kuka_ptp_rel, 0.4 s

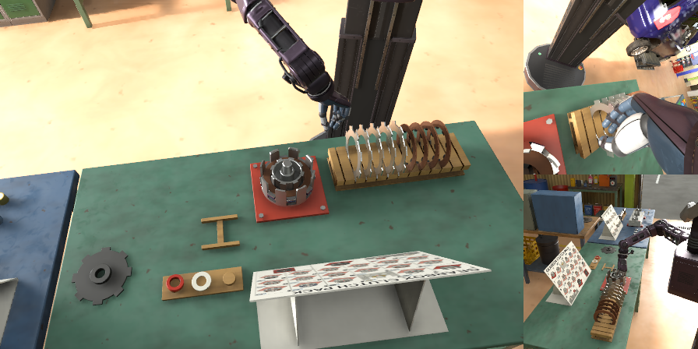R joints 91 43 -112 94 118 -56 -104, 476 -121 184, 34 4 -94, -69 69 -22, 11, tips 12 28 104, 20 51 105, 6 51 105, -9 34 55, -19 33 49. Torso joints 803. Base. Camera 1153 -117 912, -56 -17 -81, -20 98 -6

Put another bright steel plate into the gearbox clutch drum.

PTP_REL {A1 -1.26, A2 -3.92, A3 1.80, A4 -6.35, A5 10.46, A6 -1.53, A7 7.56}
